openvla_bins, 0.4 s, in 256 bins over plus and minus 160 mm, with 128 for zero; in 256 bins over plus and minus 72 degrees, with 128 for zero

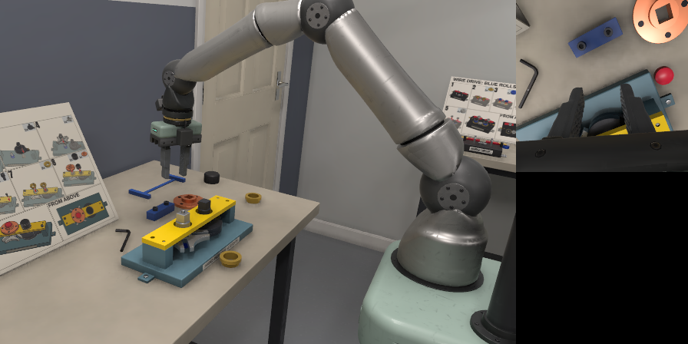R -199 -1 1081, -11 94 32, 75 -13 65, 37. Camera 1360, 8 -94 -33

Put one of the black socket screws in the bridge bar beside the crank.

116 125 149 131 105 117 76
